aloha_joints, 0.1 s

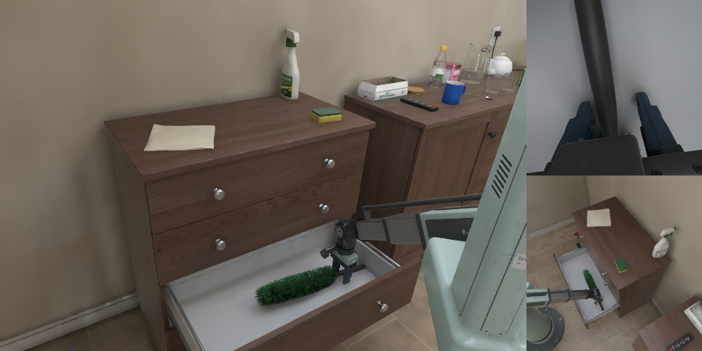R joints -35 55 128 138 0 -56 81, 562 364 345, 0 -1 -100, -71 -70 1, 50. Camera -583 432 1355, 86 19 -47, 23 -97 3
[-0.619, 0.963, 0.128, 0.138, -0.005, -0.969, 1.416, 0.53]

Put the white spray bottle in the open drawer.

[-0.619, 0.975, 0.125, 0.135, -0.005, -0.981, 1.416, 0.53]
